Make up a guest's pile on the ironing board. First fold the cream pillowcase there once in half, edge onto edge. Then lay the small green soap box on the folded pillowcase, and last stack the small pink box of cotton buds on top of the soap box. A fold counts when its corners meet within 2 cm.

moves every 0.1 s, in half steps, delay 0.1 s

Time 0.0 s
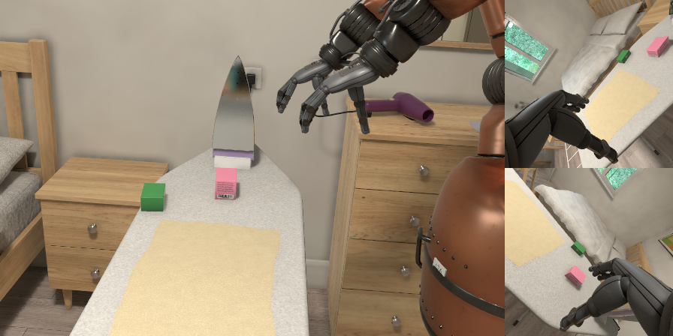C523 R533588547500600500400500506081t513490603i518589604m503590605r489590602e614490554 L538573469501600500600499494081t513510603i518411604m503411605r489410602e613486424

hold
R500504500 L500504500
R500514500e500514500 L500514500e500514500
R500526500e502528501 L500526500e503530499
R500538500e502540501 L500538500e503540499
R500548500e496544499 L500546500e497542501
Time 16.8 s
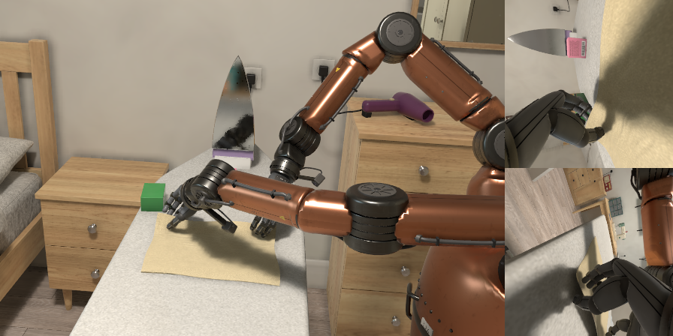C523 R513643511459591496493493401023t513522605i517557605m503557605r489557602e582549558 L466643515442580513494511401023t513479604i517443605m503443605r489443602e553601445

R503484516t500494500i500506500m500506500r500507500 L506484514t500507500i500493500m500492500r500492500
R502472507t500482500i500518500m500514500r500517500 L504470508t500519500i500481500m500483500r500480500
R499460502498502499500t500475499i500524500m500521500r500523500 L501456496t500524500i500477500m500477500r501479501
R496436501498516499500t500481499m500517500r500518500 L502434480i500483500r501485500
R484422505497532501500m500512499r500510499 L503422459t500510500m500490500r500491499
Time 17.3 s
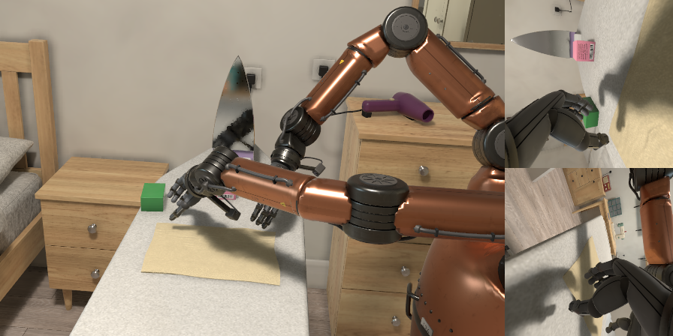C523 R513636514459591496491492401061t513502605i518577606m503574606r489576603e587542556 L467636517442580513494511401062t512498605i517422606m503424606r490423603e553594443

R460430515495544503500t500496500i500503500 L505432430e505468432
R433452527493552502500m500503500 L506452409
R414478534495554503500 L504468401
R406496537495556503500 L505472397
R406504537495554503500 L512474397
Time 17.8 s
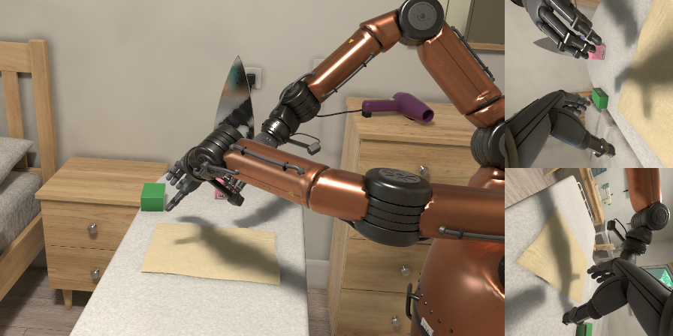C523 R496623521459591511448487416074t513496605i518583606m503583605r489583602e586540550 L468621495442580513494511401074t512504605i517418606m503418606r489417602e556587422

R406506537495554503500 L519478399
R406508539495556503500e447536429 L531480401
R406508539495554503500e444544398 L543484404
R413504535495550503500e446560380 L547486416
R420500533497546503500e450580381 L548490427
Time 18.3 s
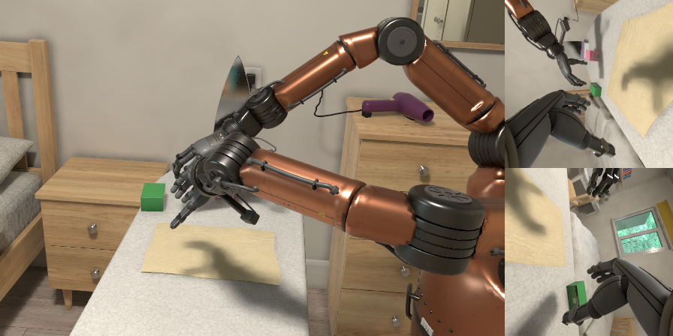C523 R471625532468591525413482453074t513496605i518583606m503583605r489583602e572552527 L476615468442580513494511401074t512504605i517418606m503418606r489417602e567583398

R425500533497542503500e452604401 L551490432e548498435
R428502528497540503500e454622439 L550490434
R435508521497536501500 L551492430
R454518513499524502500 L556490423
R475526507499512502500 L559488418
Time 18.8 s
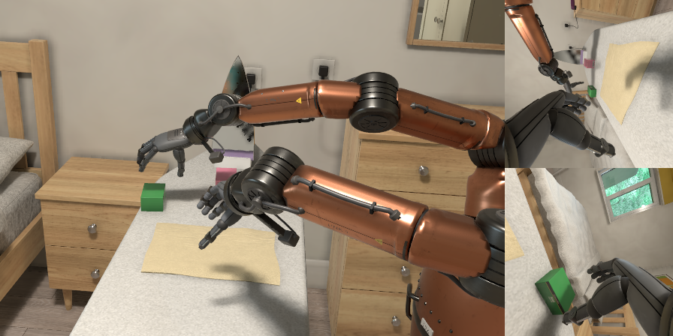C523 R452626539477592532403480488074t513496605i518583606m503583605r489583602e561582515 L491613448442580513494511401074t512504605i517418606m503418606r489417602e583582381

R488514505499506502500 L559488418
L555490427
L542492442
R500498500 L527494462
L514498483
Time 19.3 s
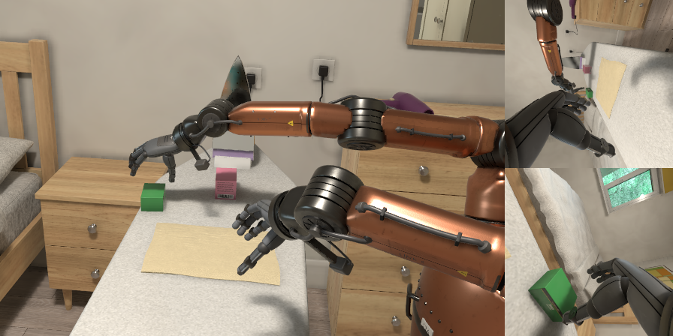C523 R450629540478592533403479492074t513496605i518583606m503583605r489583602e560586518 L505610429442580513494511401074t512504605i517418606m503418606r489417602e598582371

L503500497
L500500500
hold
R502504501
R499524502
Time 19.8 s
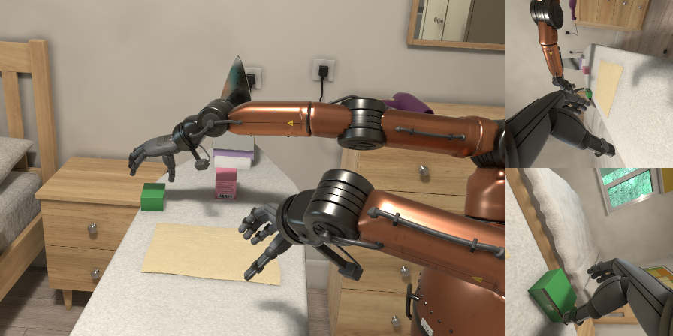C523 R450629540478592533403479492074t513496605i518583606m503583605r489583602e560586518 L506610428442580513494511401074t512504605i517418606m503418606r489417602e599582370

R499542502500502500500
R499550504
R499544502t500505500i500496500m500495500r500494500
R502534501
R503522499t500504500i500496500m500495500
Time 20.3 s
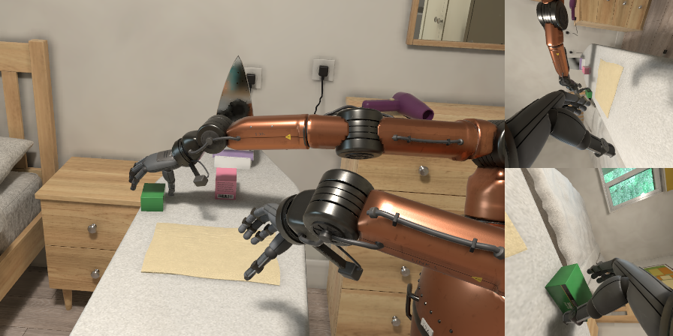C523 R449640540478592533402479493069t513498605i518580606m503580605r489579602e559593518 L506610428442580513494511401074t512504605i517418606m503418606r489417602e599582370

R500510500i500500499m500499500
Rt500506500i500497500m500498499
Rt500502500i500499500m500499500
Rt500507500i500496500m500497500r500495500
Rt500509500i500488500m500489500r500488500
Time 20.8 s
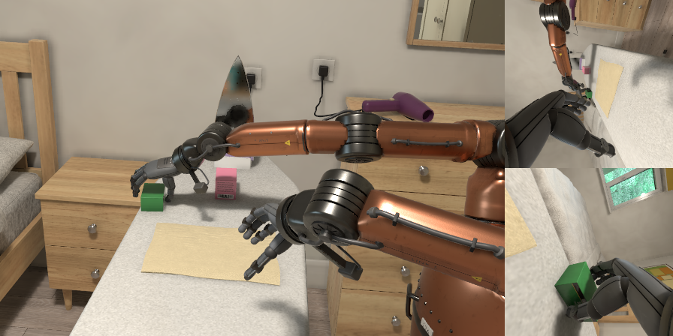C523 R449642541478592533402479493060t513504605i517577605m503576605r489577602e559594518 L506610428442580513494511401074t512504605i517418606m503418606r489417602e599582370

Rt500502500i500496500m500495500r500495500
Rt500502500i500501500m500501500
Rt500507500i500501500m500503500r501499500
Rt500510500i500498500m500501500
Ri500497500
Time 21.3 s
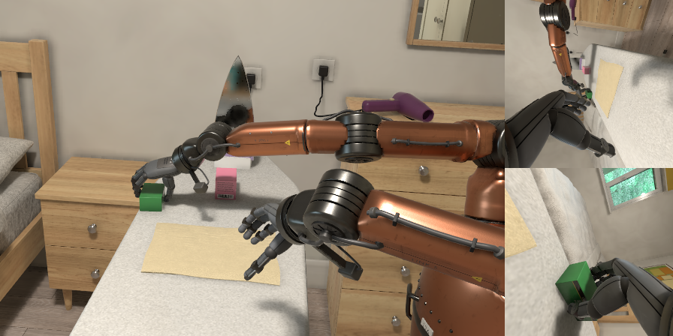C523 R449642541478592533402479493050t513509605i518571605m503572605r489571602e559594519 L506610428442580513494511401074t512504605i517418606m503418606r489417602e599582370

Rt500511499i500494500m500495500r500498500
Ri500493500
Rm500495499
hold
R502496501t499511498
R503480499
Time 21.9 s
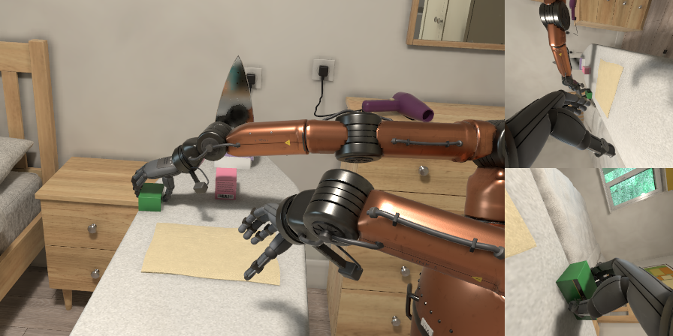C523 R450642541478592533402479493047t514510605i518570606m503570605r489572602e559594518 L506610428442580513494511401074t512504605i517418606m503418606r489417602e599582370

R504458495m500497500
R514436481500502500500
R529426463500506500500
R545446437500506500500
R558474422500506500500
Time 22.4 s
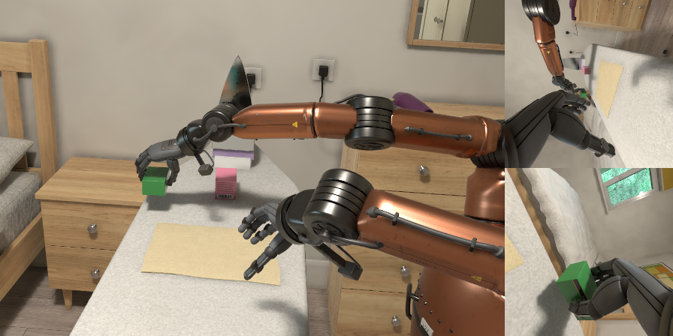C523 R456628532479592533402479496047t513510604i518570606m503571605r489572602e564580505 L506610428442580513494511401074t512504605i517418606m503418606r489417602e599582370

R566492416
R566498416500504500500e556466409
R566498416500506500500e559478414
R565498416501506498500e562494417
R565500414501506498500e565514416
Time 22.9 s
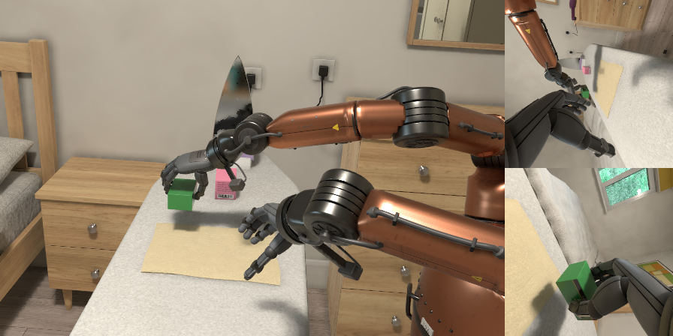C523 R474627509480592534402479500047t513510604i518570606m503571605r489572602e580571479 L506610428442580513494511401074t512504605i517418606m503418606r489417602e599581370

R564504417500506500500e568528419
R560516424500506500500e562538429
R550530436e550552442
R529538463500504500500e530546465
R511536485e509532486
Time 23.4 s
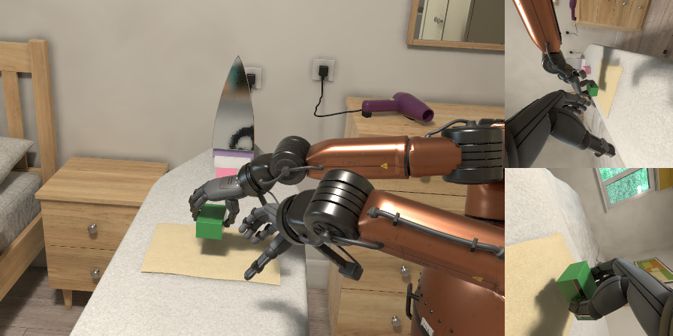C523 R488633491482592535402479505047t513510604i518570606m503571605r489572602e595582462 L506610428442580513494511401074t512504605i517418606m503418606r489417602e599581370

R503522497
R500506500
hold
hold
R499514502
R499526502
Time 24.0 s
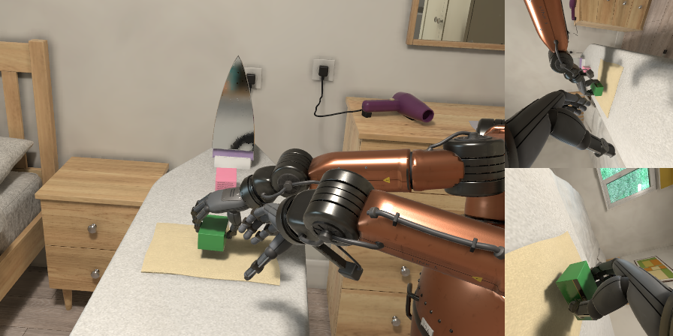C523 R488636490482592535402479505047t513510604i518570606m503571605r489572602e595585462 L506610428442580513494511401074t512504605i517418606m503418606r489417602e599581370

R501526503
R502518501t500509500i500496500
R500510500t500503500i500499500m500499500r500499500
R500502500t500499500i500501500m500501500r500501500
Rt500497500i500503500m500504500r500504500
